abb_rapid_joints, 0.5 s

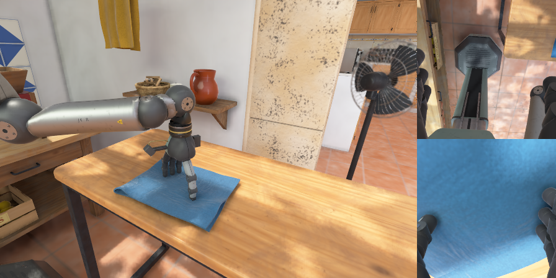R joints 19 14 51 77 -31 -102 -85, 442 -596 793, 0 1 -100, 46 89 1, 116, tips 0 -67 145, 23 68 146, 0 67 147, -23 67 147. L joints 150 -8 -122 75 -70 68 -102, 481 -63 1313, 0 0 -100, 0 -100 0, 126, tips 0 76 145, 23 -74 147, 0 -74 147, -23 -74 147. Torso joints 781. Camera 18 -933 1154, 79 47 -39, 52 -86 2
T_ROB_R: MoveAbsJ [19.3,14.1,51.3,77.5,-30.7,-102.2,-85.0], vmax, fine, tool0;
T_ROB_R: g_MoveTo 116.2;
T_ROB_R: Set_thumb [0.0,-67.2,145.2];
T_ROB_R: Set_index [23.0,67.8,146.4];
T_ROB_R: Set_middle [0.0,66.7,146.7];
T_ROB_R: Set_ring [-23.0,66.5,146.5];
T_ROB_L: MoveAbsJ [150.4,-8.5,-121.9,74.8,-69.7,67.9,-102.2], vmax, fine, tool0;
T_ROB_L: g_MoveTo 126.1;
T_ROB_L: Set_thumb [0.0,75.7,144.9];
T_ROB_L: Set_index [23.0,-74.0,146.6];
T_ROB_L: Set_middle [0.0,-74.0,146.6];
T_ROB_L: Set_ring [-23.0,-74.0,146.6];
Set_torso [781.2];

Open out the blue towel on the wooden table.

T_ROB_R: MoveAbsJ [18.6,17.5,55.1,74.3,-29.7,-101.1,-85.2], vmax, fine, tool0;
T_ROB_R: g_MoveTo 115.9;
T_ROB_R: Set_thumb [0.0,-69.8,144.2];
T_ROB_R: Set_index [23.0,64.8,147.4];
T_ROB_R: Set_middle [0.0,64.4,147.3];
T_ROB_R: Set_ring [-23.0,62.9,147.6];
T_ROB_L: MoveAbsJ [150.5,-8.7,-122.1,74.6,-69.7,68.1,-102.3], vmax, fine, tool0;
